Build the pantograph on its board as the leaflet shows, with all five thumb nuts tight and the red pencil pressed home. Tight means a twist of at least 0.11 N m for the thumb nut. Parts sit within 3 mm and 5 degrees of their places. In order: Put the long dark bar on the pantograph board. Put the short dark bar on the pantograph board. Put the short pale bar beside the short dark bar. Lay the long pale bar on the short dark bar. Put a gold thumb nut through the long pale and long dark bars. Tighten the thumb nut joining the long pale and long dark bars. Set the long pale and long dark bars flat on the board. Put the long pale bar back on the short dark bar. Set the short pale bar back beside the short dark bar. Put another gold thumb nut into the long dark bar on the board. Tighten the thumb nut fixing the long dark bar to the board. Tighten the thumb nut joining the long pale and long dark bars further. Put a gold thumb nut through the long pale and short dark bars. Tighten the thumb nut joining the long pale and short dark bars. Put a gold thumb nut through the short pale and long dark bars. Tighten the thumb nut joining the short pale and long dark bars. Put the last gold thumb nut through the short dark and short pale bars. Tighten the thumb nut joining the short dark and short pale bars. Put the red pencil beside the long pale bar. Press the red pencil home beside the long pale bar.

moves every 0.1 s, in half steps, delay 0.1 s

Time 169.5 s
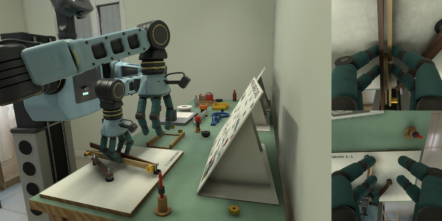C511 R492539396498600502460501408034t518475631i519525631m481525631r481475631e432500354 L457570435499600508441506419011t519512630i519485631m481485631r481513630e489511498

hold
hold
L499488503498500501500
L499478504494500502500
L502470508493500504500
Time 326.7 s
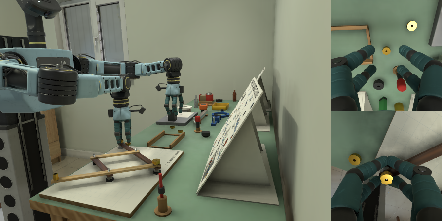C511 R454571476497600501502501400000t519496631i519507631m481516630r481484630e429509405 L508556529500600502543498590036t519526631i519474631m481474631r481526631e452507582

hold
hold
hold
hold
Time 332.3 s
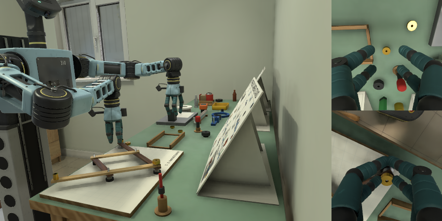C511 R447571477503600498493502600000t519497630i519507631m481516630r481484630e424523403 L508556529500600502543498590036t519526631i519474631m481474631r481526631e452507582

hold
hold
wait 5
R498500501502516499500
R499500503500530500500
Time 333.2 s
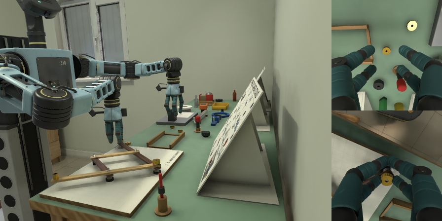C511 R447571477502600499494502600000t519497630i519507631m481516630r481484630e425523404 L508556529500600502543498590036t519526631i519474631m481474631r481526631e452507582

R499500503500530500500
hold
hold
hold
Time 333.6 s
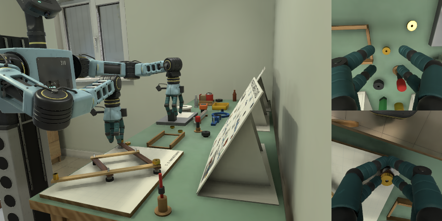C511 R448571478502600498508502600000t519497630i519507631m481516630r481484630e424524404 L508556529500600502543498590036t519526631i519474631m481474631r481526631e452507582

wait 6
Rt500516491i500473483m500474487r500526487
Rt500502496i500489492m500486494r500514494
Rt500485500i500510499m500502499r500497499
Rt500480501i500520501m500510501r500490501
Rt500481502m500510501r500489501
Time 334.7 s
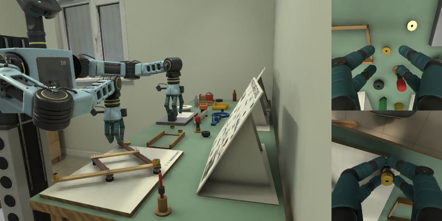C511 R448571477502600498508502600005t519489629i519509629m481518630r481482630e424524404 L508556529500600502543498590036t519526631i519474631m481474631r481526631e452507582

Rm500509501
R497498499t500496500m500503500r500497500
hold
Rm500499500
hold
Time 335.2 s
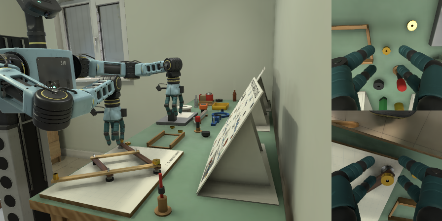C511 R448571477502600498509502600036t519474631i519526631m481526631r481474631e424524404 L508556529500600502543498590036t519526631i519474631m481474631r481526631e452507582

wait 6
R497484499t500498500i500502500m500502500r500498500
R497470499499496498500e501500504
R501468497499484498500
R504476494500468500500
R505486490500458500500
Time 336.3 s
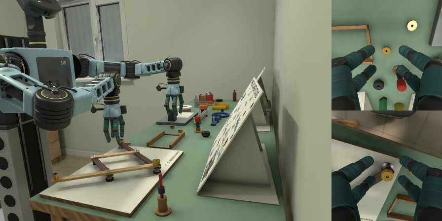C511 R448568477503600498506502600039t519472631i519527631m481528631r481472631e425523404 L508556529500600502543498590036t519526631i519474631m481474631r481526631e452507582

R506488487500452500500
R506490487500452500500
R508492487500450500500
R510494484500452500500
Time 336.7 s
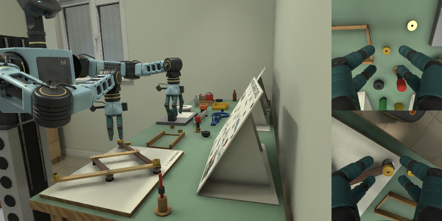C511 R449566476503600499483502599039t519472631i519528631m481528631r481472631e425521403 L508556529500600502543498590036t519526631i519474631m481474631r481526631e452507582

R510494484500452500500
R510494484500452500500
R510494484500450500500
R509494482500450500500
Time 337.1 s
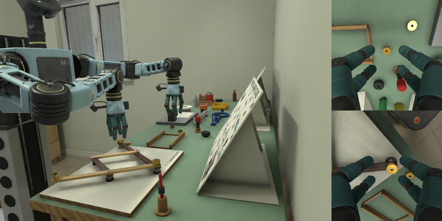C511 R450564474503600500453501588039t519472631i519528631m481528631r481472631e425519401 L508556529500600502543498590036t519526631i519474631m481474631r481526631e452507582

R509494482500452500500
R511494482500452500500
R513494481500452500500
R512496479500452500500
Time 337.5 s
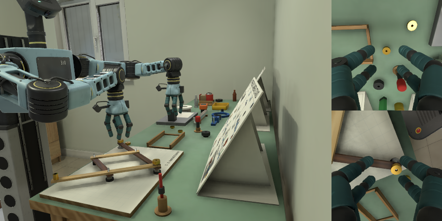C511 R452564471503600501430501571039t519472631i519528631m481528631r481472631e424517399 L508556529500600502543498590036t519526631i519474631m481474631r481526631e452507582

R512496479500452500500
R512496479500452500500
R515496481500452500500
R514496479500452500500
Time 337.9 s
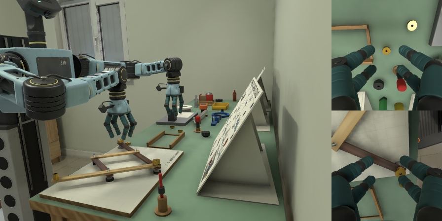C511 R454563468502600502414501552039t519472631i519528631m481528631r481472631e424515397 L508556529500600502543498590036t519526631i519474631m481474631r481526631e452507582

R514496479499450498500t500501500i500498500m500499500r500501500
R514494479501450497500i500499500
R514496479500452500500
R516496478500452500500i500501500
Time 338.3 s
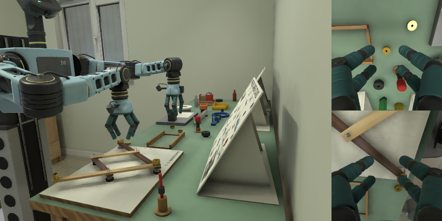C511 R457562464502600502402501521038t519473631i519527631m481527631r481472631e423513395 L508556529500600502543498590036t519526631i519474631m481474631r481526631e452507582

R516496478500452500500
R515496476500452500500t500499500
R513496477500452500500
R513498475500452500500
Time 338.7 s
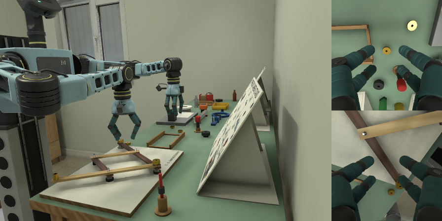C511 R460562460500600503400501493038t519473631i519527631m481527631r481473631e422512394 L508556529500600502543498590036t519526631i519474631m481474631r481526631e452507582

R513498475499452498500
R515498474499452498500
R515498476499450498500t500501500i500498500m500499500r500501500
R515498476500450500500i500499500m500500501r500500501
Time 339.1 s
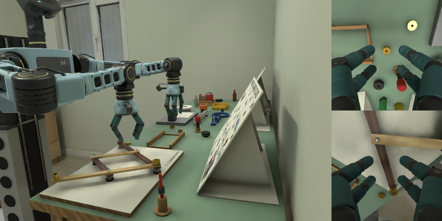C511 R462562456500600503406501465039t519472631i519528631m481527631r481473631e421511392 L508556529500600502543498590036t519526631i519474631m481474631r481526631e452507582

R515498476500452500500m500501500
R515498476500452500500
R515498476500452500500
R516498478500450500500
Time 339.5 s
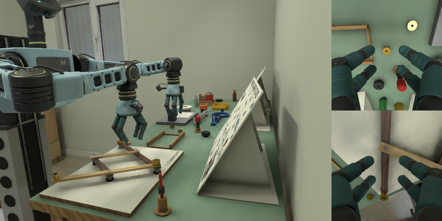C511 R465561452499600503420501440037t519473631i519527631m481527631r481473632e421510391 L508556529500600502543498590036t519526631i519474631m481474631r481526631e452507582

R517498475500452500500
R515498476499452498500m500499500r500500499
R515498474499452498500
R515500476499450498500
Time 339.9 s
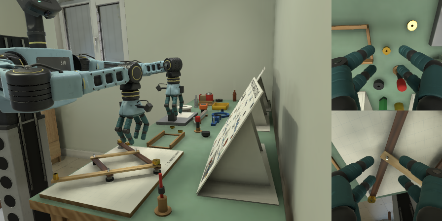C511 R469561447498600502440500420037t519473631i519527631m481528631r481473631e420509390 L508556529500600502543498590036t519526631i519474631m481474631r481526631e452507582

R515500476500450500500
R515500476500452500500
R515500476500452500500
R515500476500452500500
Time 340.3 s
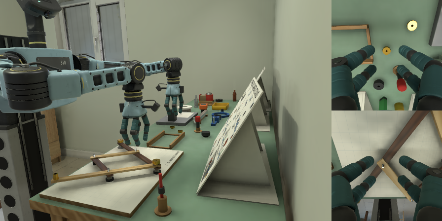C511 R472561443498600501466501406037t519473631i519527631m481527631r481473631e420508389 L508556529500600502543498590036t519526631i519474631m481474631r481526631e452507582

R513502477500452500500
R514502479502452499500
R514500479501454497500
R510500486499466498500
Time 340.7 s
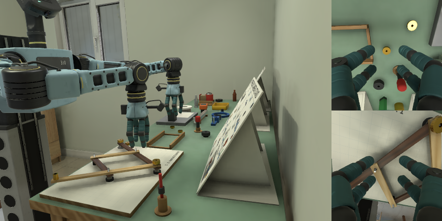C511 R475562439497600501494501400037t519473631i519527631m481527631r481473631e419507388 L508556529500600502543498590036t519526631i519474631m481474631r481526631e452507582

hold
hold
R497498499500500500500
hold
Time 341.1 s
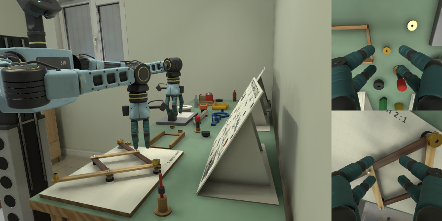C511 R476562437497600500509501400037t519473631i519527631m481527631r481473631e419507388 L508556529500600502543498590036t519526631i519474631m481474631r481526631e452507582

hold
R504500492500484500500
R508502487500468500500i500499500m500499500
R513502481500456500500i500500499r500501500
R514502479500452500500i500500499
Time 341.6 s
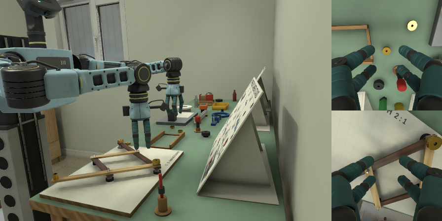C511 R477562437497600500512501401037t519473631i519527631m481527631r481473631e419507388 L508556529500600502543498590036t519526631i519474631m481474631r481526631e452507582

R514502479500452500500i500501500
R514502479499450498500
R512502479499452498500
R512500479499452498500
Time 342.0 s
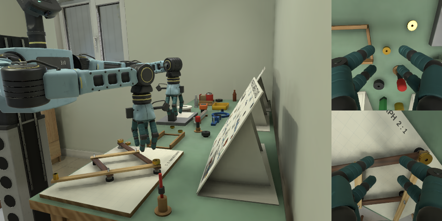C511 R480563433497600500543501410038t519473631i519527631m481526631r481474631e419506388 L508556529500600502543498590036t519526631i519474631m481474631r481526631e452507582

R513500481500452500500i500499500
R513502481500450500500
R513502481500450500500
R513504481500452500500i500499500m500499500r500501500
